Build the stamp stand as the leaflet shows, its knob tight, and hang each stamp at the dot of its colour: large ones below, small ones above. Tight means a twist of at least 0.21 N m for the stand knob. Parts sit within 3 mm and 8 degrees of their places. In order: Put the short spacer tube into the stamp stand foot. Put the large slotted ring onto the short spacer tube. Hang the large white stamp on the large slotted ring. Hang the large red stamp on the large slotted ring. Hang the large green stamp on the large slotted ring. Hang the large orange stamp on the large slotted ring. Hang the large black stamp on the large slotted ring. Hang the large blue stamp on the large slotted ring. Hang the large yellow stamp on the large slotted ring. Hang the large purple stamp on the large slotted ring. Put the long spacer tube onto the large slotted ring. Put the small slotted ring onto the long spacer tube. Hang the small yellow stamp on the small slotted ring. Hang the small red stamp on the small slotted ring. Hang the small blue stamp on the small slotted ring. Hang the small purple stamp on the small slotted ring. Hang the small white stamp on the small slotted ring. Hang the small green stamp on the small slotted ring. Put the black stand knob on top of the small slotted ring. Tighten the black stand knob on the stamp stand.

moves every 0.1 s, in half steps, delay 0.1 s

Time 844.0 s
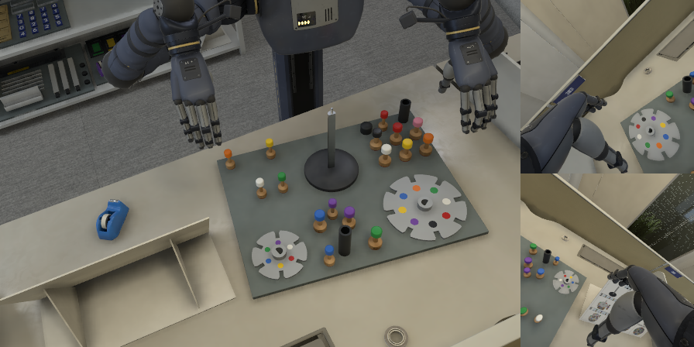C551 R457673431500600500521500402096t515488623i521606624m504606625r487607622l472604602e402679486 L579684438500600500479500598096t515512623i521394624m504394625r487393622l472396602e613694501

hold
R500494500 L500494500
R500482500e500484500 L500482500e500484500
R500468500e500468500 L500468500e500468500
R501454502e500458498 L500456502e500458500
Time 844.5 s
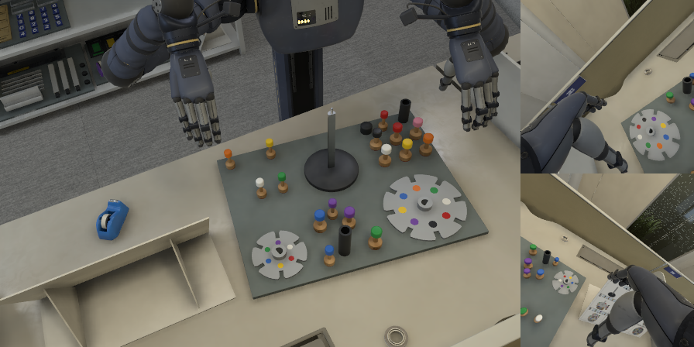C551 R457669431500600500521500402096t515488623i521606624m504606625r487607622l472604602e402676486 L579680438500600500479500598096t515512623i521394624m504394625r487393622l472396602e613690501

R501450502e503454497 L500450502e499452498
R500454500e500456498 L500454500e499456498
R500462500e500462500 L500462500e500462500
R500462500e500462500 L500462500e500462500
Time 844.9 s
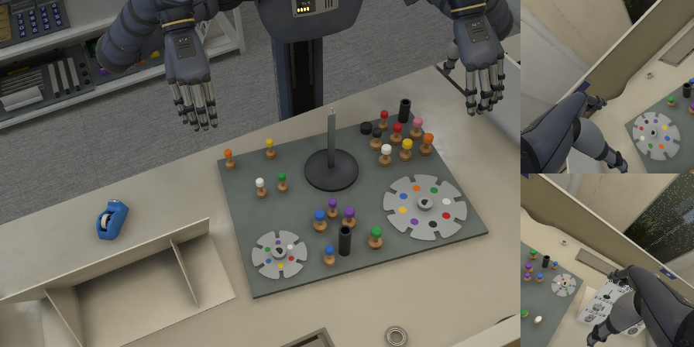C551 R457660431500600500521500402096t515488623i521606624m504606625r487607622l472604602e403668485 L579671438500600500479500598096t515512623i521394624m504394625r487393622l472396602e613682501

R500462500e500462500 L500462500e500462500
R500464502e500464502 L502464500e500464500
R500464502e500464500 L500464500e500464500
R500468500e498466501 L500468500e501466502
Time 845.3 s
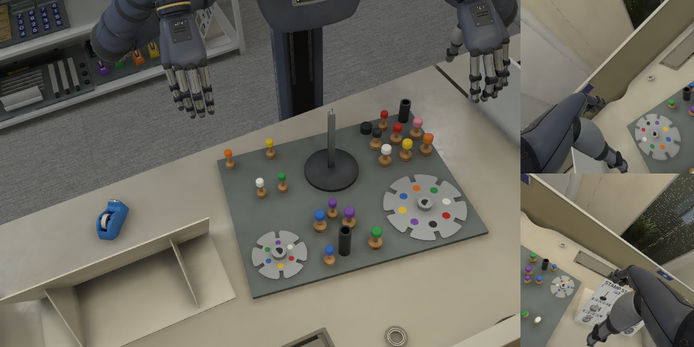C551 R457652432500600500521500402096t515488623i521606624m504606625r487607622l472604602e403660485 L579663438500600500479500598096t515512623i521394624m504394625r487393622l472396602e613674501

R500478500e495472505 L500478500e503474505
R500492500
hold
hold
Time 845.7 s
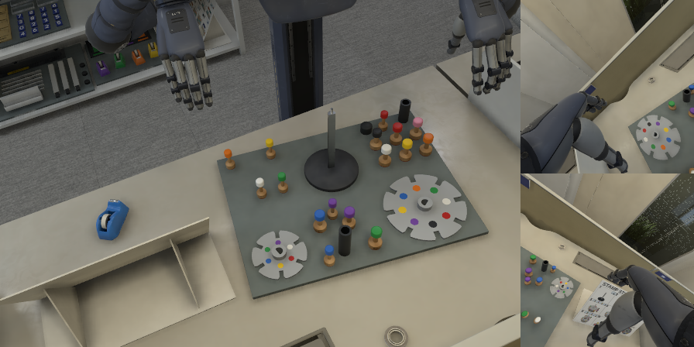C551 R457648432500600500521500402096t515488623i521606624m504606625r487607622l472604602e402654486 L579659438500600500479500598096t515512623i521394624m504394625r487393622l472396602e613669501

hold
hold
hold
Ri498500500m500487500r500495501 L500498502
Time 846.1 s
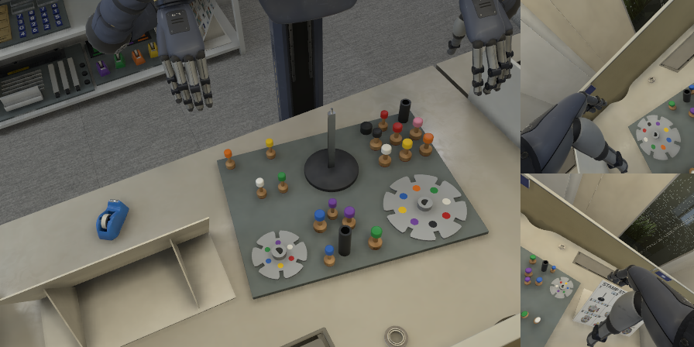C551 R457648431500600500521500402096t515488623i521606624m504606625r487607622l472604602e402654486 L579659438500600500479500598096t515512623i521394624m504394625r487393622l472396602e613669501

Ri496500500m500461491r500472499l501485506
Ri495500500m501444468r501440477l505454502
Rm502455454r502442452l507437477
Ri498500500m502478461r505468448l506454454
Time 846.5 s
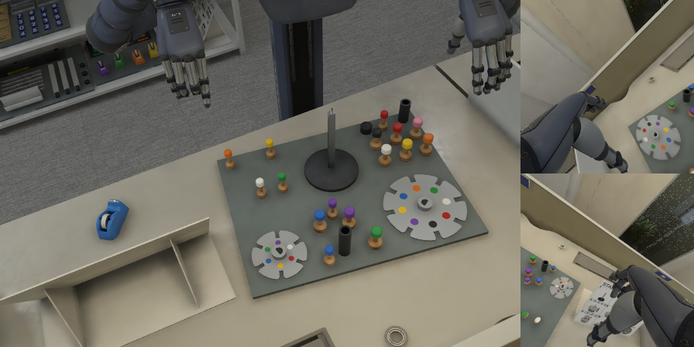C551 R457648431500600500521500402074t515488623i516604624m505549595r488547598l474556603e402654486 L579659438500600500479500598096t515512623i521394624m504394625r487393622l472396602e613669501

Rm501495480r502494469l504483458
Rr500500490l501499481
Rm500500498r500500498l500502495
Rr500500498l500501497
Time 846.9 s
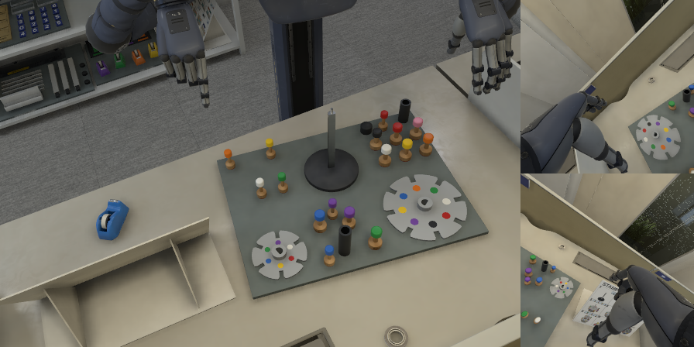C551 R457648431500600500521500402072t515488623i515606624m506544574r490540567l478539561e402654486 L579659438500600500479500598096t515512623i521394624m504394625r487393622l472396602e613669501

R501500502500500498500l501500498
R507504504503498497500r500500499l501500499
R513508507505498495500
R518512511506496491500e495500505
R523516516509496488500e489500510
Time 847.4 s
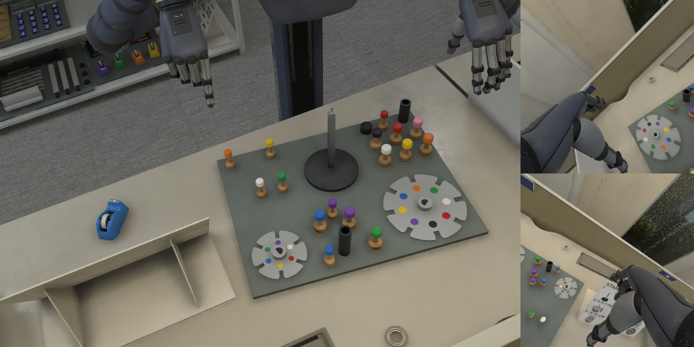C551 R460650433504600503523502403072t515488623i515606624m506544574r490540566l479539560e402655486 L579659438500600500479500598096t515512623i521394624m504394625r487393622l472396602e613669501

R527516523512496484500e492502508
R533520527515494483500e492504508
R537522532519494480500e492504508
R540522537525494475500e489502512
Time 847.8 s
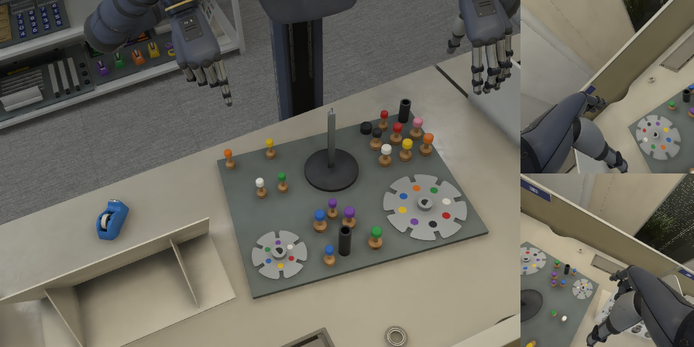C551 R468654439517597515527510404072t515488623i515606624m506544574r490540566l479539560e400656488 L579659438500600500479500598096t515512623i521394624m504394625r487393622l472396602e613669501

R543520544527494474500e489506512
R545518552532496471500e486506515
R547516559538498470500e486506515
R546512563543500469500e483506518
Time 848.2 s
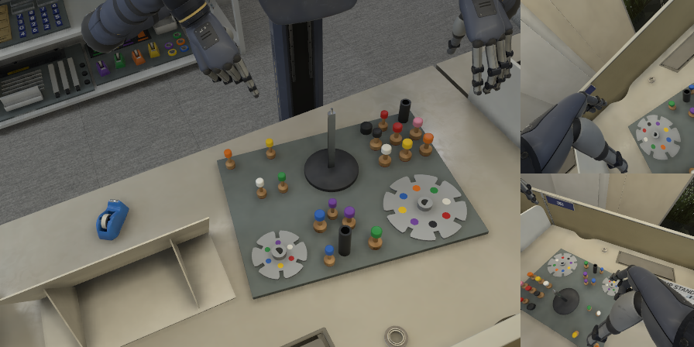C551 R477658449533588535533524409072t515488623i515606624m506544574r490540566l479539560e398657490 L579659438500600500479500598096t515512623i521394624m504394625r487393622l472396602e613669501

R545506567548502466500e483508520
R545496569556504466500e485510517
R540486570562506466500e485506519
R539478567568510467500e484504521
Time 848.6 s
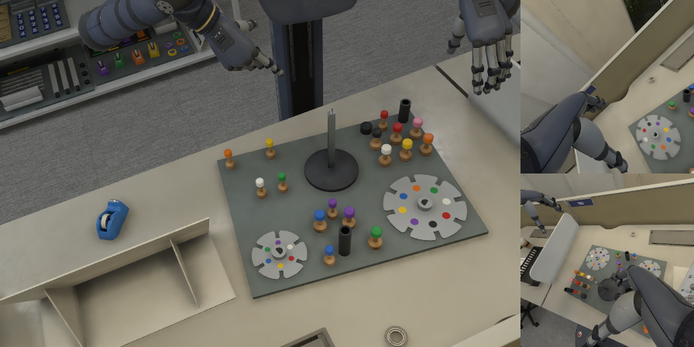C551 R489656467555552565541551424072t515488623i515606624m506544574r490540566l479539560e394658495 L579659438500600500479500598096t515512623i521394624m504394625r487393622l472396602e613669501

R534466562574512469500e479504526
R532454553578514468500e482504524
R528444538586518468500e486502521
R525432516592520469500e487504519
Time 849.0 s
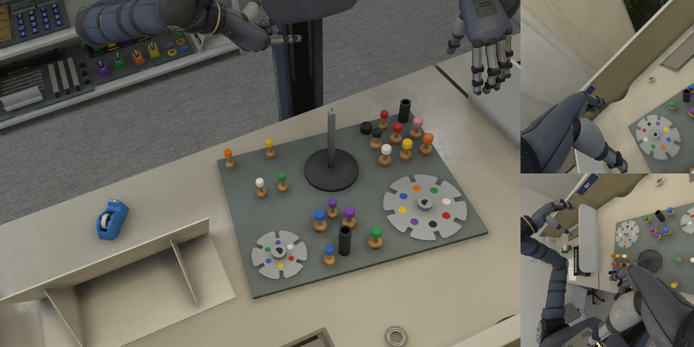C551 R497644479569495572550576458072t515488623i515606624m506544574r490540566l479539560e390659500 L579659438500600500479500598096t515512623i521394624m504394625r487393622l472396602e613669501

R522422495598522471500e493504513
R519418472606524471500e493502511
R516416444612526472500e497500505
R510420420618526472500e502502499
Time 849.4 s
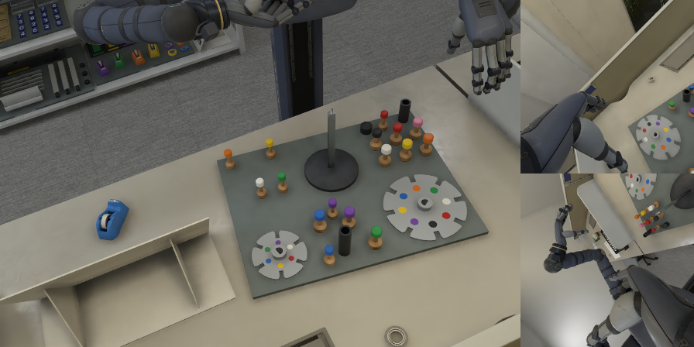C551 R501627474572441537562578503072t515488623i515606624m506544574r490540566l479539560e389659502 L579659438500600500479500598096t515512623i521394624m504394625r487393622l472396602e613669501

R504432402625524471500e506504493
R498452392627520472500e506504491
R494472391627516472500
R495496398625512471500
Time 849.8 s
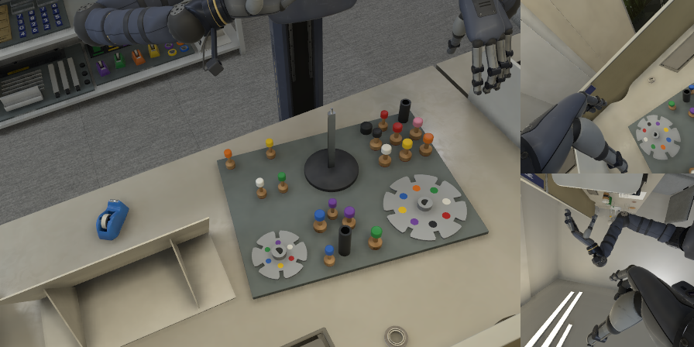C551 R501613449557428460580536549072t515488623i515606624m506544574r490540566l479539560e390659501 L579659438500600500479500598096t515512623i521394624m504394625r487393622l472396602e613669501

R496518408620508472500
R498536423618506474500
R502552441618506474500
R506564460615504475500
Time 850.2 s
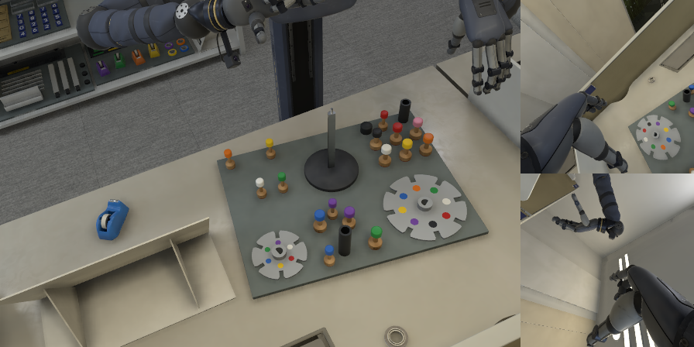C551 R500623427542490410583464543072t515488623i515606624m506544574r490540566l479539560e393660496 L579659438500600500479500598096t515512623i521394624m504394625r487393622l472396602e613668501

R510572478611504478500
R512572495606504481500
R512574511601506484500
R512570526594506488500
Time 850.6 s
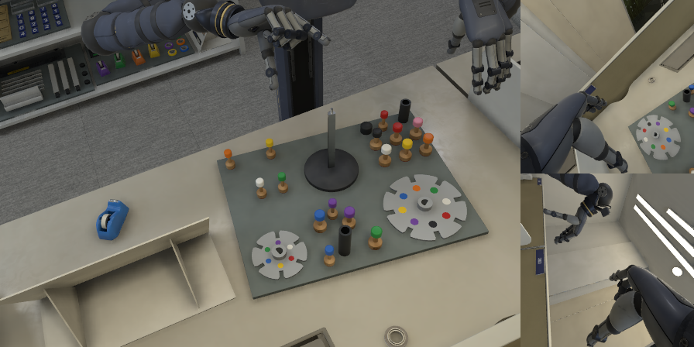C551 R502639425543547423576435502072t515488623i515606624m506544574r490540566l479539560e395661494 L579659438500600500479500598096t515512623i521394624m504394625r487393622l472396602e613668501

R511566538589506491500
R509558546583506496500
R508552551577506498500
R505546553570508501500
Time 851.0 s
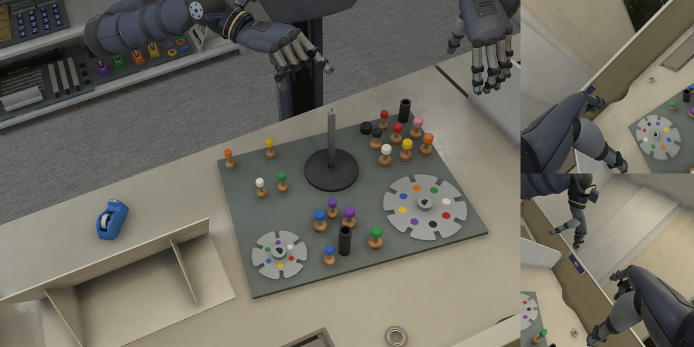C551 R505656437544585471570447452072t515488623i515606624m506544574r490540566l479539560e398660490 L579659438500600500479500598096t515512623i521394624m504394625r487393622l472396602e613668501

R503538554565508506500
R500530551558506508500
R498524549549504508500
R497520545542504506500
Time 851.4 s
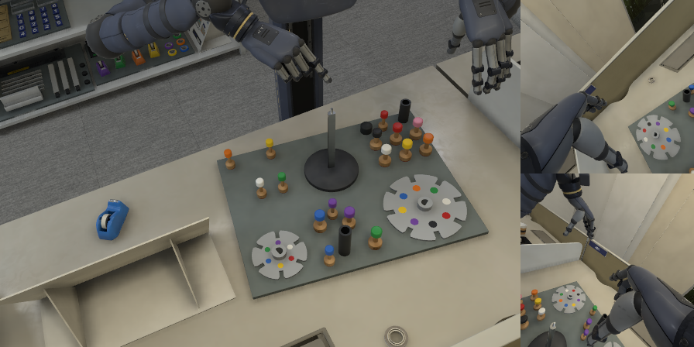C551 R505664450540591508569476431072t515488623i515606624m506544574r490540566l479539560e400659488 L579659438500600500479500598096t515512623i521394624m504394625r487393622l472396602e613668501

R497514538535504507500
R496510532529504507500
R496508526523502508500
R497506520515500506500
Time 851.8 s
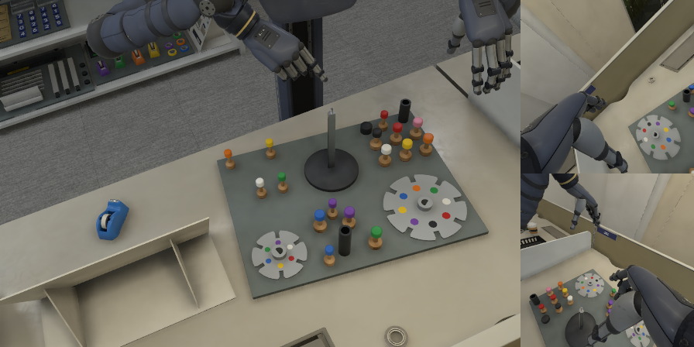C551 R504666458536589526567494426072t515488623i515606624m506544574r490540566l479539560e400659488 L579659438500600500479500598096t515512623i521394624m504394625r487393622l472396602e613668501

R497504512510500502500
hold
hold
R516512510t500502500i500499500 L513514505e519504513
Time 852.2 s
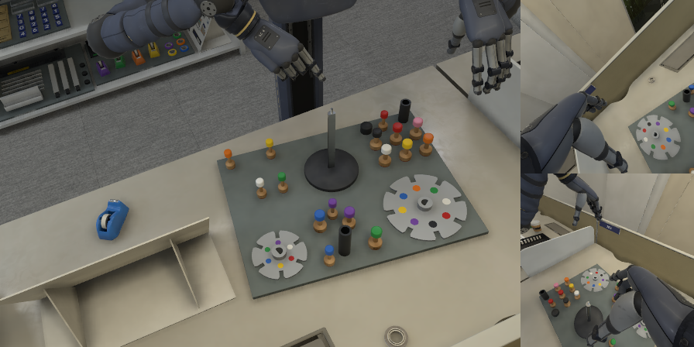C551 R503667460535588532567500426072t515488623i515606624m506544574r490540566l479539560e401659488 L579659438500600500479500598096t515512623i521394624m504394625r487393622l472396602e613668501

R534528521t500510501i500491501 L528532513e542508531
R552544531t500513501i500488501 L545548519e565508553
R563554538t500515501i500485501 L556558524e577506571
R567560544t500513500i500486500 L559566527e565522572
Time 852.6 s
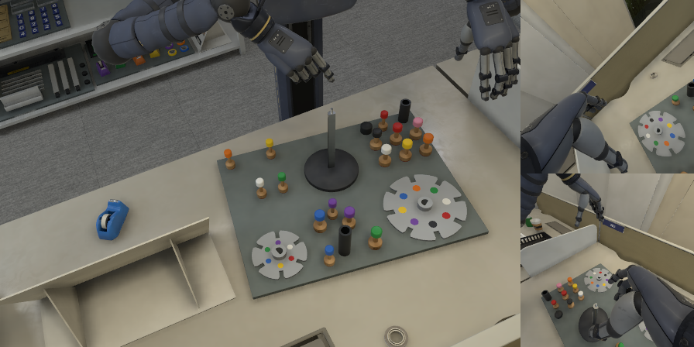C551 R513676466535588532567500426052t515501624i515592625m506544574r490540566l479539560e405662484 L587669442500600500479500598096t515512623i521394624m504394625r487393622l472396602e626670512

R567560544t500513500i500486500 L557566529e549532568
R567562544t500514500i500487500 L548558524
R567562544t500507500i500494500l500500499 L541546518
R567560544t501519497i501482497m500500497r500500498l500500498 L530532512
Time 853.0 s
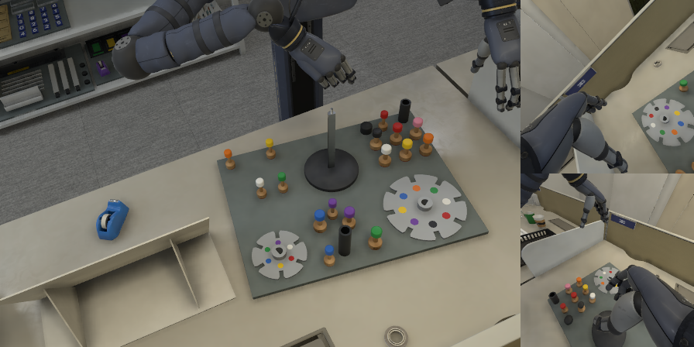C551 R527688475535588532567500426030t515515624i515577625m506544574r490540566l479539560e413668478 L597680447500600500479500598096t515512623i521394624m504394625r487393622l472396602e633675523

R566560541t500502500i500498500m500499500r499500500l500500499 L518520509
R566560541t500501500i500497500m500500501r500500501 L509512504
R566562543500502500500t499494501i499506501l500500501 L504506501
R567562544 L502502500
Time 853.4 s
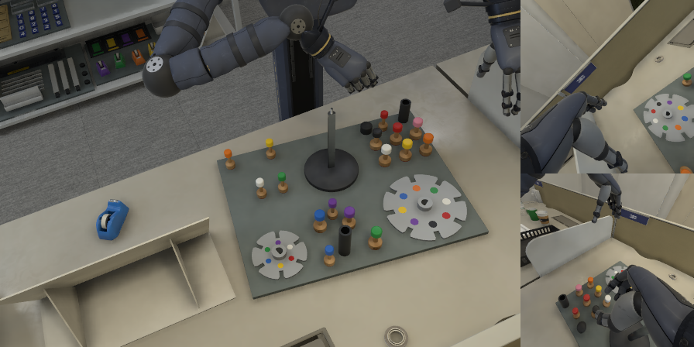C551 R543703485535588532567500426022t515521624i516571625m506543574r490540566l479539559e432680473 L601685448500600500479500598096t515512623i521394624m504394625r487393622l472396602e636678528

R567560544
R567560544
R567560544
R566562543
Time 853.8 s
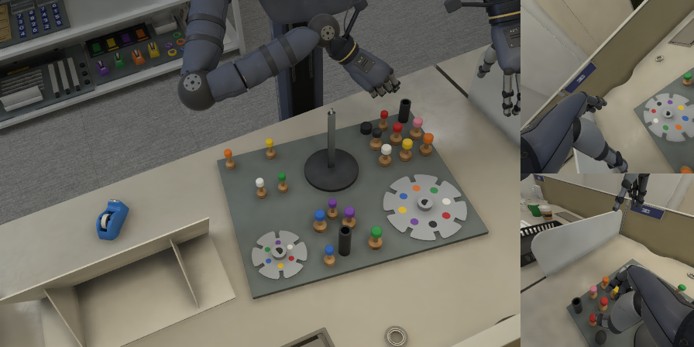C551 R557715493535588532567500426024t515519624i515574625m506544575r490540566l479539560e445689473 L601685448500600500479500598096t515512623i521394624m504394625r487393622l472396602e636678529

R564562541e567540519
R557558537
R544554530
R525544516
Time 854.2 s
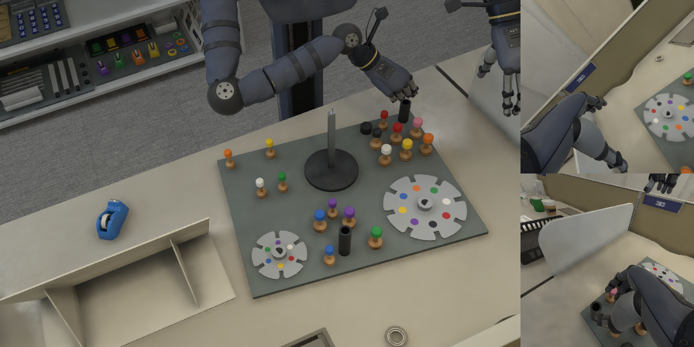C551 R571730502535588532567500426024t515519624i515574625m506544575r490540566l479539560e462701478 L601685448500600500479500598096t515512623i521394624m504394625r487393622l472396602e636678529

R509532506
R501518502
R500510500
hold
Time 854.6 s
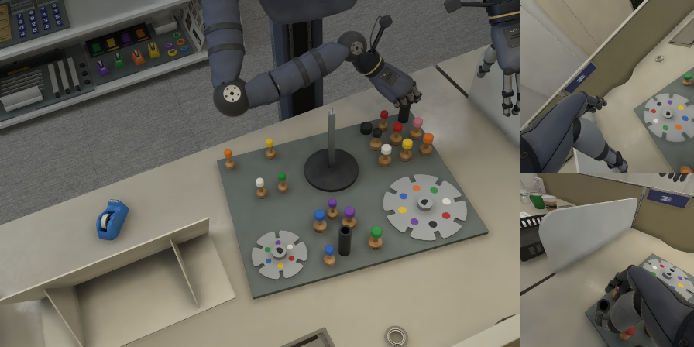C551 R572735503535588531567500426024t515519624i515574625m506544575r490540566l479539560e463704481 L601685448500600500479500598096t515512623i521394624m504394625r487393622l472396602e636678529

hold
hold
R498516500
R498530501
R500530502
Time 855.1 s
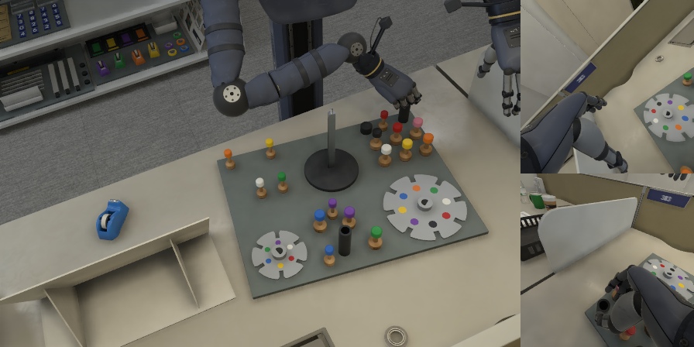C551 R572737503535588531567500426024t515519624i515574625m506544575r490540566l479539560e462705482 L601685448500600500479500598096t515512623i521394624m504394625r487393622l472396602e636678529

R500522500
R500514500
R500508500
hold
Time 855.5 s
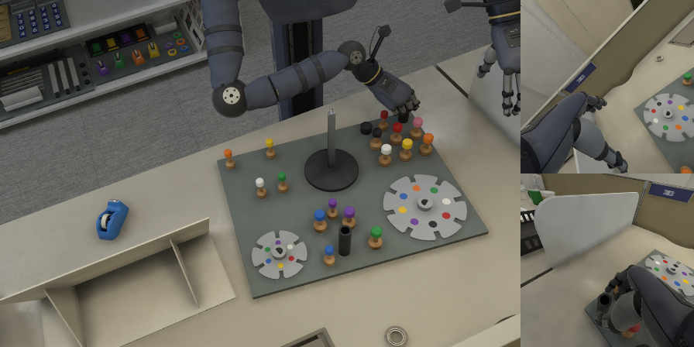C551 R572741503535588531567500426024t515519624i515574625m506544575r490540566l479539560e461707483 L601685448500600500479500598096t515512623i521394624m504394625r487393622l472396602e636678529

hold
hold
Rt500506500i500496500
hold
hold
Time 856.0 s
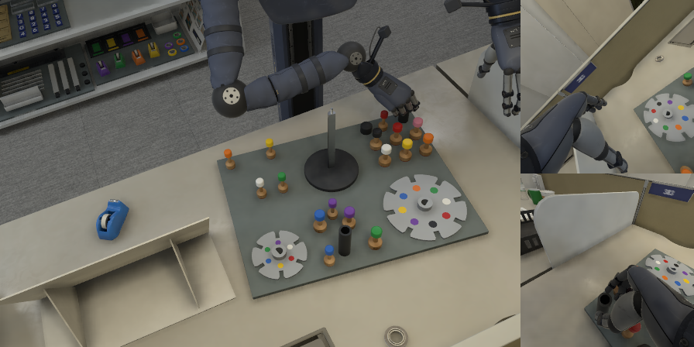C551 R572742503535588531567500426019t515523624i515571625m506544574r490540566l479539560e461707483 L601685448500600500479500598096t515512623i521394624m504394625r487393622l472396602e636678529

Rt500504500i500496500
Rt500504500
Ri500496500
Rt500504500i500496500
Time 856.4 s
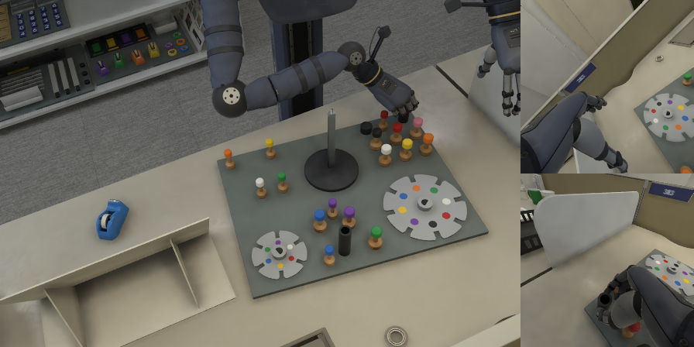C551 R572742503535588531567500426014t515527624i515568625m506544574r490540566l479539560e461707483 L601685448500600500479500598096t515512623i521394624m504394625r487393622l472396602e636678529

Rt500503499i500497499
Rt501511497i501491497m500500497r500500497l500500498
Rt501518495i502484495l501500497
R496488499t502519494i503482495m500500497r500500497
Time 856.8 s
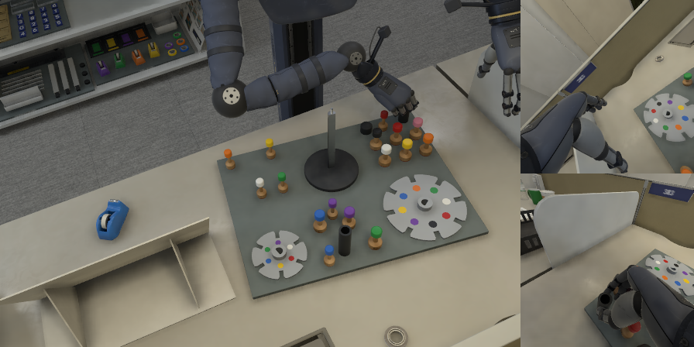C551 R572742503535588531567500426011t515529624i515567625m506544572r490540564l479539558e461707483 L601685448500600500479500598096t515512623i521394624m504394625r487393622l472396602e636678529

R493464496m500500497r500500497l501501497e498478483
R483436487m500500497r500500497e491464471
R471416476i502482494m500500497r500500497l500500498e480454466
R462408470m500500497r500500497l500500498e472448464
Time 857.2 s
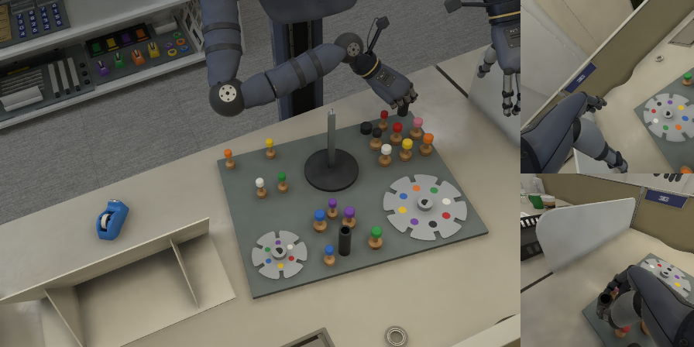C551 R569729500535588531567500425010t515530624i516567625m506544569r490540561l479540555e459700478 L601685448500600500479500598096t515512623i521394624m504394625r487393622l472396602e636678529

R460404469e469442466
R460402469m500500497r500501497l500501498e469440468
R460402469e468438469
R460402469m500500497l500501498e469438474
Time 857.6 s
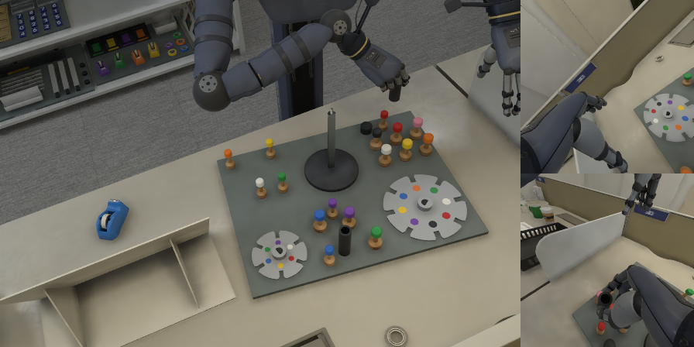C551 R561711494535588531567500425010t515530624i516566625m506544566r490541558l479541553e454690472 L601685448500600500479500598096t515512623i521394624m504394625r487393622l472396602e636678529

R461402468m500501498r499501499e468438480
R459404467e465436483
R455408466
R445420457m500500499r500502499l500501500
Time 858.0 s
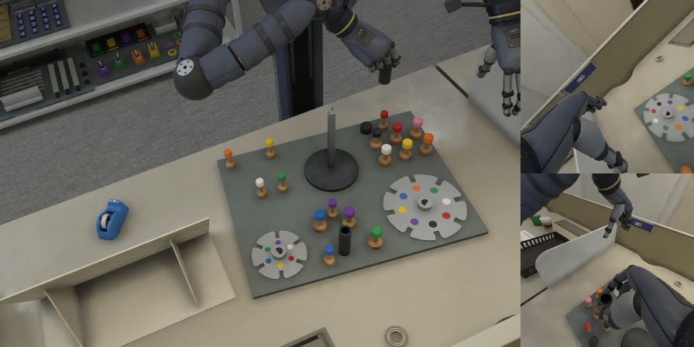C551 R552689487535588531567500425011t515530624i516566625m506545563r490542557l478541551e446677468 L601685448500600500479500598096t515512623i521394624m504394625r487393622l472396602e636678529

R433438446
R422464439
R417490436
R417510436
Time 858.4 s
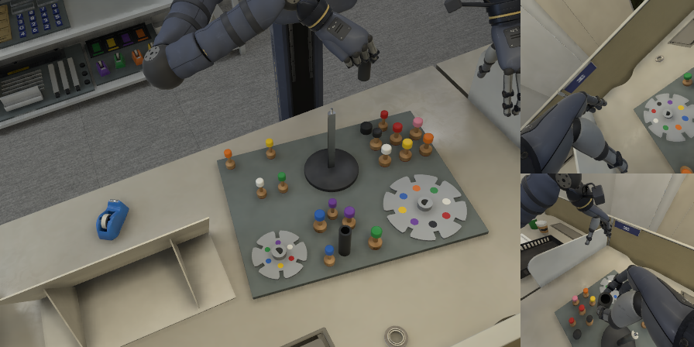C551 R534678474535588531567500426011t515530624i516566625m506545562r490543556l478542551e426669472 L601685448500600500479500598096t515512623i521394624m504394625r487393622l472396602e636678529

R422520439
R438522450
R463522468
R481522485
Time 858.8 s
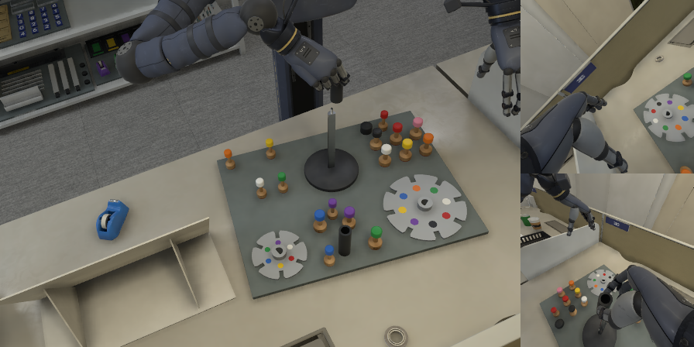C551 R521682464535588531567500426011t515530624i516566625m506545562r490543556l478542551e415671478 L601685448500600500479500598096t515512623i521394624m504394625r487393622l472396602e636678529

R493516494
R498508500
R500504500
hold
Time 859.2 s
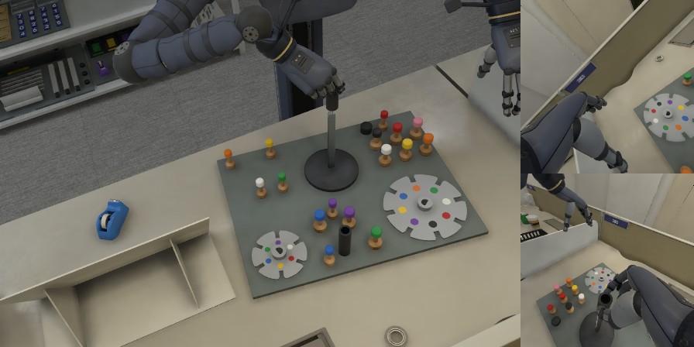C551 R519685462535588531567500426011t515530624i516566625m506545562r490543556l478542551e412672481 L601685448500600500479500598096t515512623i521394624m504394625r487393622l472396602e636678529

hold
hold
R501508504498500501500
R501516504
R500522502
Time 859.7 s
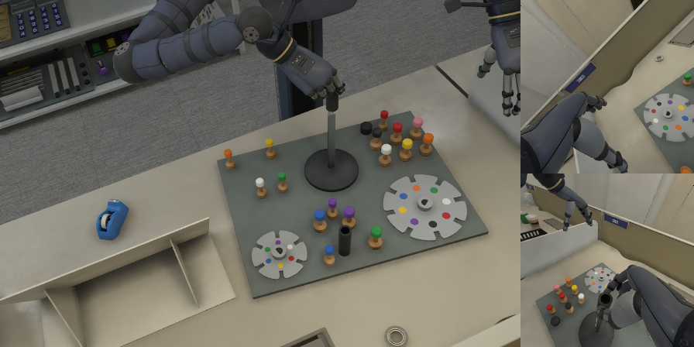C551 R519686463535589531567500426011t515530624i516566625m506545562r490543556l478542551e412673481 L601685448500600500479500598096t515512623i521394624m504394625r487393622l472396602e636678529

R498522501
R498520501
R500516500
R500514500
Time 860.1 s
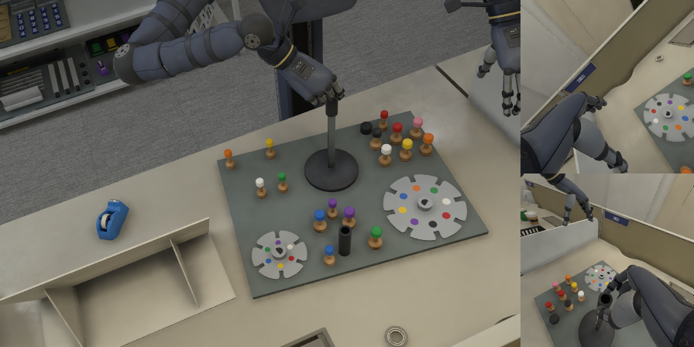C551 R519691463534589531567500426011t515530624i516566625m506545562r490543556l478542551e411675482 L601685448500600500479500598096t515512623i521394624m504394625r487393622l472396602e636678529

R500510500
hold
hold
R500500500
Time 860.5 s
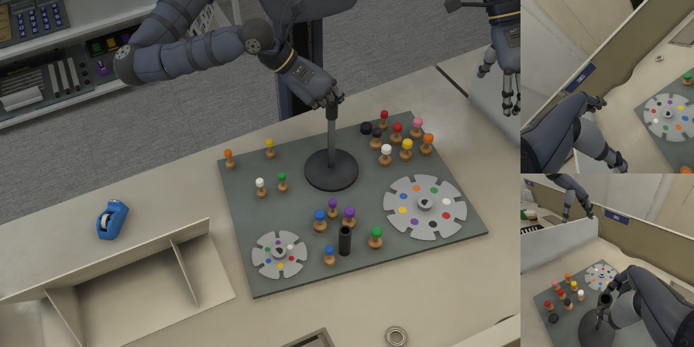C551 R519693463534589531567500426011t515530624i516566625m506545562r490543556l478542551e411676483 L601685448500600500479500598096t515512623i521394624m504394625r487393622l472396602e636678529

hold
R500504500
R500522500e495502505
R500542500
R500560500
R500574500
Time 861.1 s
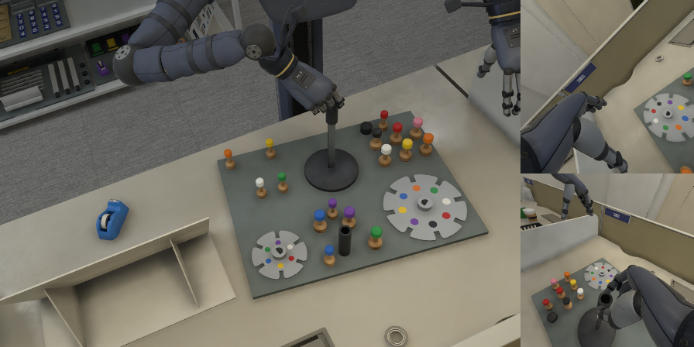C551 R519699463534589531567500426011t515530624i516566625m506545562r490543556l478542551e410678484 L601685448500600500479500598096t515512623i521394624m504394625r487393622l472396602e636678529

R500578500
R500578500
R500578500t503517494
R500580500
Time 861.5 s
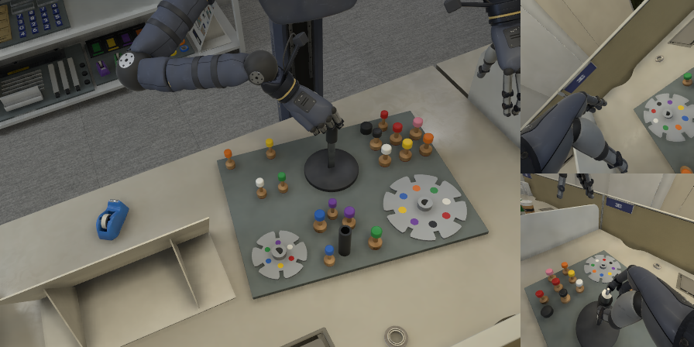C551 R519717463534589531567500426011t515530624i516566625m506545562r490543556l478542551e409686489 L601685448500600500479500598096t515512623i521394624m504394625r487393622l472396602e636678529

R500578500
R500572500
R500558500
R500542500
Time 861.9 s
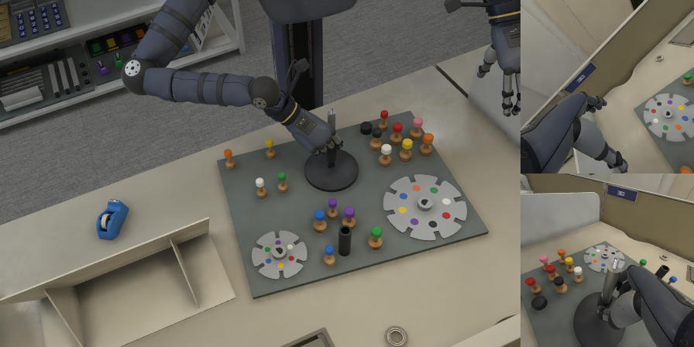C551 R519732463534589531567500426011t516530624i516566625m506545562r490543556l478542551e410691491 L601685448500600500479500598096t515512623i521394624m504394625r487393622l472396602e636678529

R500526500
R500514500
R500506500
hold
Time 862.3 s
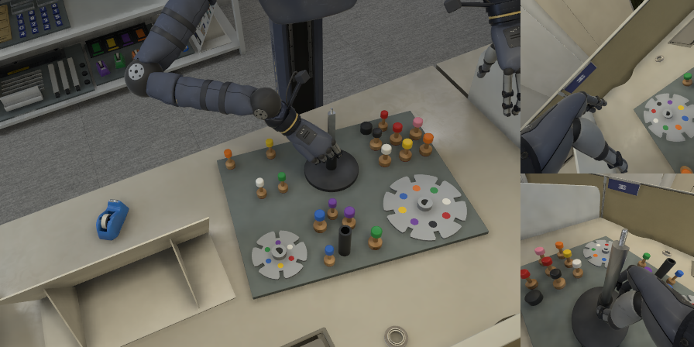C551 R519738463535589531567500426011t517529624i516566625m506545562r490543556l478542551e410693493 L601685448500600500479500598096t515512623i521394624m504394625r487393622l472396602e636678529

hold
Rt500509498i500491498
Rt500499500i500499500
Rt500499500i500501500
Rt500498500i501503500
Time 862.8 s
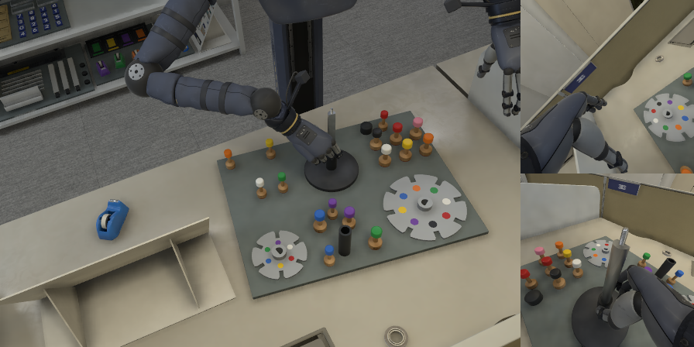C551 R519738463535589530567499426013t517527624i516567625m506545562r490543556l478542551e410693493 L601685448500600500479500598096t515512623i521394624m504394625r487393622l472396602e636678529

Rt500497500i500504500
Rt500494500i500505500m500499503r500499502l500499501
Rt499494500i499504500m500499507r500500504l501498505
Rm500498507r500499505l500499503
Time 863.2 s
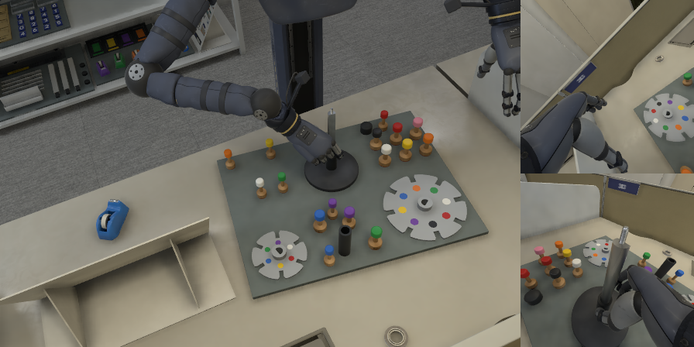C551 R519738463534589531567500426019t517523624i516572625m506544564r490543557l478542552e410693493 L601685448500600500479500598096t515512623i521394624m504394625r487393622l472396602e636678529

R495492497m500500506r500497505l501498505
R487482486m500500505r500497504l500499504e489478495
R473472475t499499501r500498503
R460470463r500500502l500500502
